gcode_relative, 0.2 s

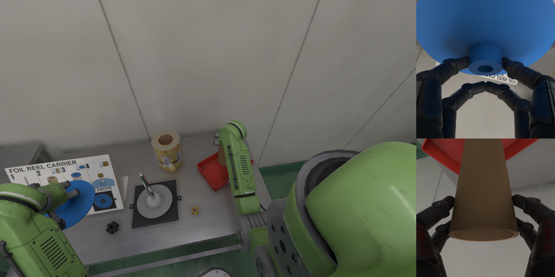R 564 -400 260, 49 -31 -82, 53 85 0, 74, tips 18 -48 147, 18 42 146, -18 44 146, -18 -48 146. L 543 256 372, 57 12 -81, -21 98 0, 35, tips 19 25 146, 18 -26 146, -18 -5 140, -18 5 140. Base. Camera 103 -39 923, 58 -32 -75, -48 -88 0

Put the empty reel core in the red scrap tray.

T1 G91 G1 X0.2 Y-5.3 Z-3.9 A0.0 B0.0 C-0.5 S59.9
T2 G91 G1 X0.1 Y-0.3 Z0.0 A0.0 B0.0 C0.0 S20.1
